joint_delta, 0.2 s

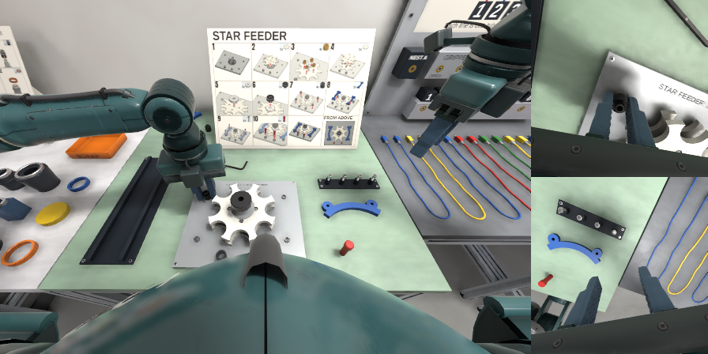R joints 106 66 -80 116 107 -108 18, 373 -289 161, 1 1 -100, 58 -82 0, 49. L joints 92 43 -90 123 93 -90 89, 361 134 27, 0 -1 -100, 17 -99 1, 18. Torso joints 247. Base. Head 0 49. Camera 107 0 372, 66 0 -75, 0 -100 0

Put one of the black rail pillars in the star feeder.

L500500500500500500500510 B500500500 E499500
